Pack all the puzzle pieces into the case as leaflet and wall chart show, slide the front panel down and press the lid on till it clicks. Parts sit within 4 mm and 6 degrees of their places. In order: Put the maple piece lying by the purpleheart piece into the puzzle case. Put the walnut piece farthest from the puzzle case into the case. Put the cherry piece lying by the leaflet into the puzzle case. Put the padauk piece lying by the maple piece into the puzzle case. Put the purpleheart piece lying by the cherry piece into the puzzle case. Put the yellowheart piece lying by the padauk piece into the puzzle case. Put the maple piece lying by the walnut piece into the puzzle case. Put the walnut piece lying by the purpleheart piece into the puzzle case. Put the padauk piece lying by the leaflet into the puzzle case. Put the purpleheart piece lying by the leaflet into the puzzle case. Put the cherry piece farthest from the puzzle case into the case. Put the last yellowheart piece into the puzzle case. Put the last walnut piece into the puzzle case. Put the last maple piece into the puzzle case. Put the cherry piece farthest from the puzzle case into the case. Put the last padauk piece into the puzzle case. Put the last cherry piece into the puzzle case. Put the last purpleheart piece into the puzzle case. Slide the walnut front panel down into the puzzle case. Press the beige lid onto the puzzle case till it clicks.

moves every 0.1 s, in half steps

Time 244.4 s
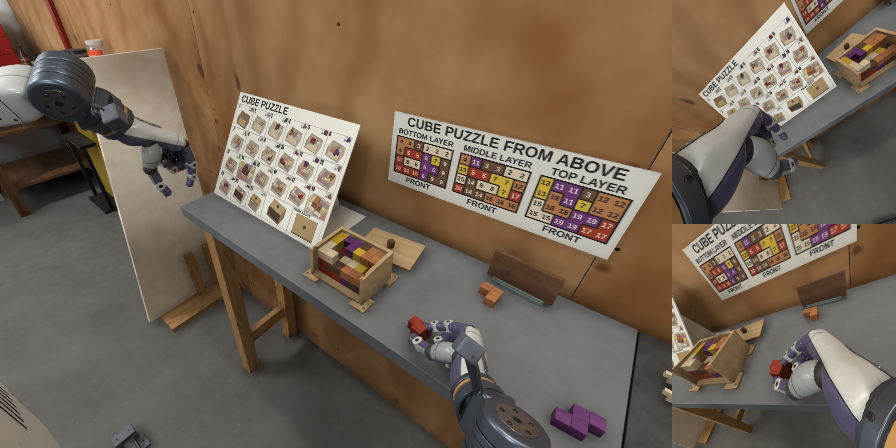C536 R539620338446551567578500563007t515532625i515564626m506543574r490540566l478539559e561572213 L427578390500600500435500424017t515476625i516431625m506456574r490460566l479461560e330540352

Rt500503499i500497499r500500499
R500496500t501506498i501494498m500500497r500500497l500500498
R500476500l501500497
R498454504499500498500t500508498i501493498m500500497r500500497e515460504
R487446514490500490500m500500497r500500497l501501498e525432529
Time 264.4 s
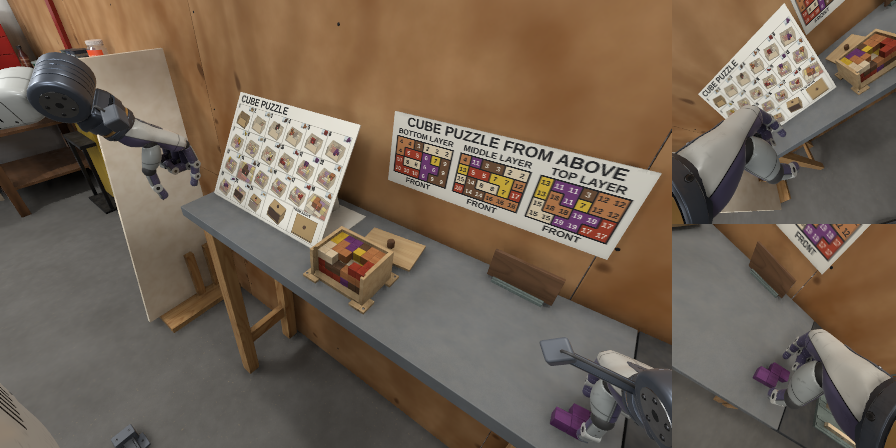C536 R588617305500600500557500582035t515513624i515581625m507544574r490540566l479539559e560568203 L427578390500600500435500424029t515484625i515423626m507457574r491460566l478461560e330541352

hold
L501500502
hold
hold
R500514500
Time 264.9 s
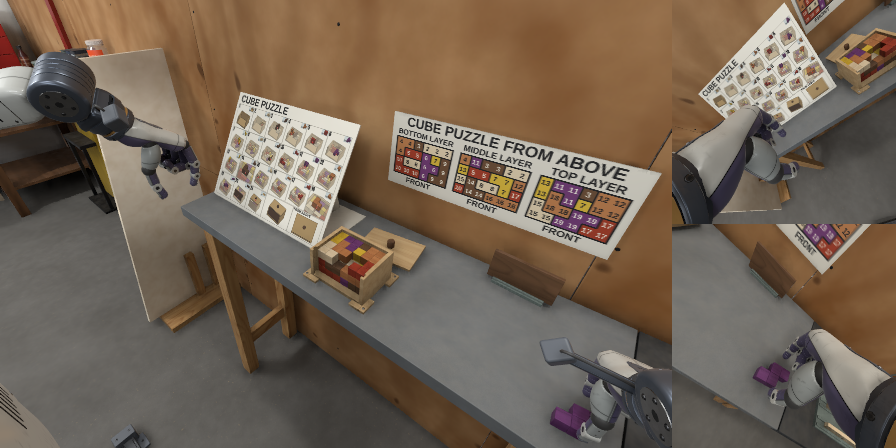C536 R588617305500600500557500582035t515513624i515581625m507544574r490540566l479539559e560568203 L427578390500600500436500424029t515484625i515423626m507457574r491460566l478461560e330541352

R503526501t500505500i500495500
R500530500
R500526500499500498500t500505500i500495500
Rt500504500i500495500
Rt500504500i500495500
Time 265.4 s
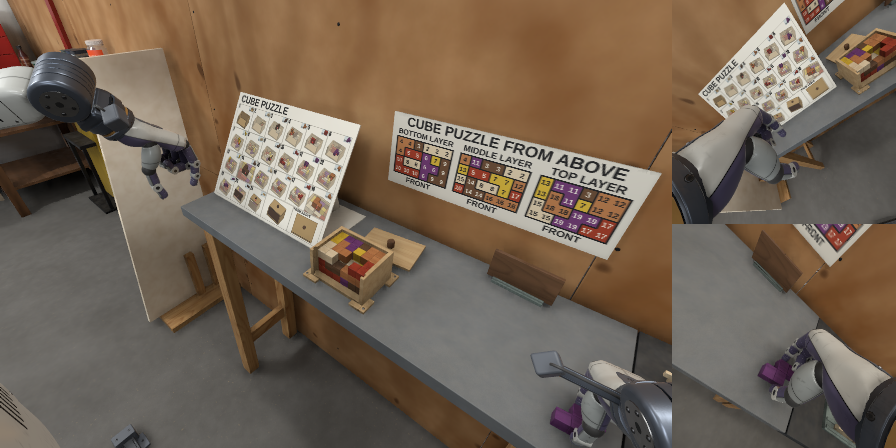C536 R588623305500600500557500582025t515519625i515574625m507544574r490540566l479539559e560570203 L427578390500600500436500424029t515484625i515423626m507457574r491460566l478461560e330541352

R502500499t500504500i500495500
Rt500504500i500495500
Rt500502499i501497499
Rt500506499i501493499m500500498r500500498l500500498
R500496500i501494499m500500497r500500497
R500476500t500507499m500500497l501500497
